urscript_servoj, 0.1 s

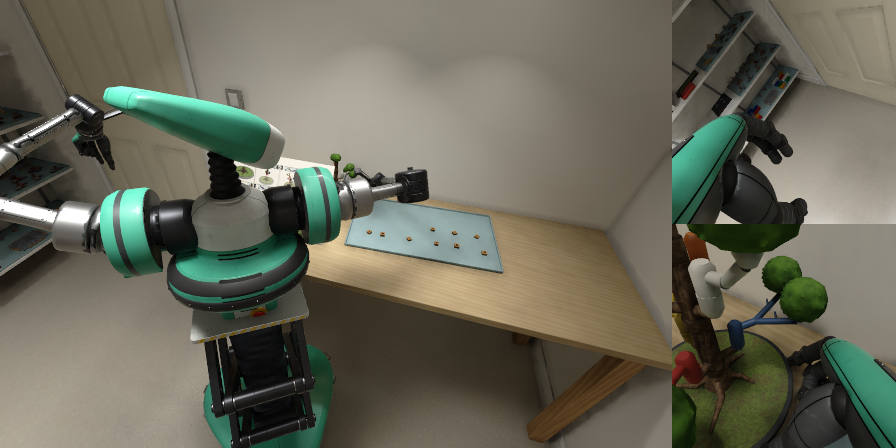R joints 82 84 -105 81 136 -20 -8, 521 -486 15, 17 49 -86, 94 -34 -1, 72, tips 15 -13 123, 16 106 124, 7 44 74, -10 40 66, -21 40 59. L joints -8 110 36 115 81 -84 67, 475 368 331, 0 0 -100, -85 -53 0, 45, tips 15 -16 124, 24 -76 125, 6 -77 125, -10 -40 66, -21 -39 59. Torso joints 243. Base. Camera -587 -48 835, 73 -24 -63, -29 -96 3
servoj([1.4265, 1.4605, -1.8292, 1.4075, 2.3676, -0.3433, -0.1387]) # right
rq_move(63) # right
set_thumb([0.015, -0.013, 0.123]) # right
set_index([0.016, 0.106, 0.124]) # right
set_middle([0.007, 0.044, 0.074]) # right
set_ring([-0.010, 0.040, 0.066]) # right
set_little([-0.021, 0.040, 0.059]) # right
servoj([-0.1454, 1.9157, 0.6230, 2.0033, 1.4191, -1.4614, 1.1645]) # left
rq_move(134) # left
set_thumb([0.015, -0.016, 0.124]) # left
set_index([0.024, -0.076, 0.125]) # left
set_middle([0.006, -0.077, 0.125]) # left
set_ring([-0.010, -0.040, 0.066]) # left
set_little([-0.021, -0.039, 0.059]) # left
set_torso([0.243])
set_base([0.000, 0.000, 0.0000])

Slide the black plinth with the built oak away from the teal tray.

servoj([1.4383, 1.4513, -1.8370, 1.4172, 2.3245, -0.3334, -0.0897]) # right
rq_move(64) # right
set_thumb([0.015, -0.012, 0.123]) # right
set_base([0.000, 0.000, -0.0001])
